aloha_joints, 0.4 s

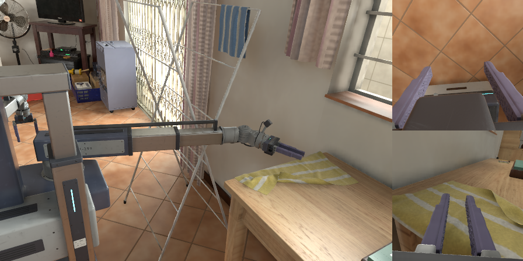R joints 105 159 159 94 47 87, -349 -975 801, -88 -46 -5, -46 89 0, 24. L joints -19 120 120 0 -90 19, 654 -42 577, 0 0 -100, 0 -100 0, 80. Torso joints 325. Camera -990 -148 1343, 78 -45 -43, -47 -88 5
[-0.336, 0.120, 0.120, 0.001, -1.570, 0.335, 1.00, 1.836, 0.159, 0.159, 1.639, 0.825, 1.525, 0.30, 0.325]

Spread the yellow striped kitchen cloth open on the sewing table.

[-0.336, 0.120, 0.120, 0.001, -1.570, 0.335, 1.00, 1.842, 0.164, 0.164, 1.689, 0.785, 1.494, 0.30, 0.325]
